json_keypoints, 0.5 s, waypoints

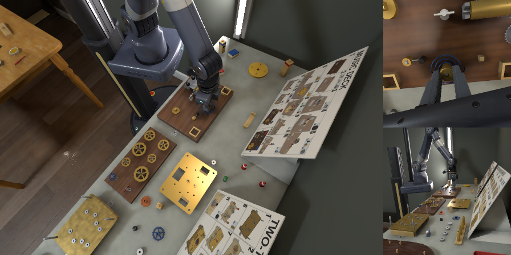R 375 -209 67, 0 -1 -100, 17 99 -1, 22. Base. Camera 470 -598 720, -18 39 -90, 96 27 -8
{"arm": {"points": [374.5, -208.0, 187.3, 371.5, -229.2, 67.5, 378.4, -188.3, 67.2]}, "base": [0.0, 0.0, 0.000]}

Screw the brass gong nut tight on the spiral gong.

{"arm": {"points": [374.5, -208.7, 187.4, 368.0, -226.6, 67.5, 381.1, -192.2, 67.3]}}
